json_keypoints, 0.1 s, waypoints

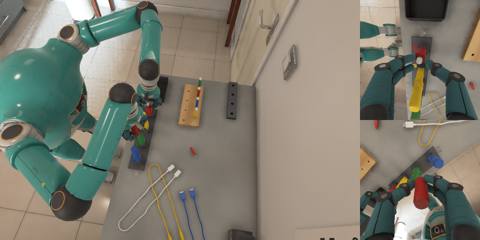R 437 -110 189, 0 0 -100, -59 -81 0, 16, tips 0 -17 145, 12 15 146, -12 17 146. L 438 53 113, -12 0 -99, 99 0 -12, 23, tips 0 20 146, 12 -20 146, -12 -20 146. Base. Camera 639 -433 948, -6 46 -89, 99 15 2
{"right": {"points": [437.4, -110.0, 309.4, 447.9, -95.7, 189.4, 426.8, -124.6, 189.4], "thumb": [0.0, -17.0, 144.6], "index": [11.5, 15.0, 145.5], "middle": [-11.5, 16.7, 146.1]}, "left": {"points": [452.9, 53.0, 232.4, 459.4, 52.9, 110.6, 416.9, 52.8, 115.9], "thumb": [0.0, 20.4, 145.8], "index": [11.5, -19.6, 146.4], "middle": [-11.5, -19.6, 146.4]}, "base": [0.0, 0.0, 0.000]}

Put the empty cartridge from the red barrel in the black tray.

{"right": {"points": [436.5, -109.5, 309.7, 443.0, -100.7, 189.7, 430.8, -117.6, 189.6], "thumb": [0.0, -2.3, 138.3], "index": [11.5, 5.1, 141.6], "middle": [-11.5, 1.9, 140.4]}, "left": {"points": [453.5, 52.8, 232.2, 455.0, 52.8, 111.1, 421.9, 53.2, 115.3], "thumb": [0.0, 15.3, 145.7], "index": [11.5, -16.2, 146.4], "middle": [-11.5, -16.2, 146.4]}, "base": [0.0, 0.1, 0.000]}
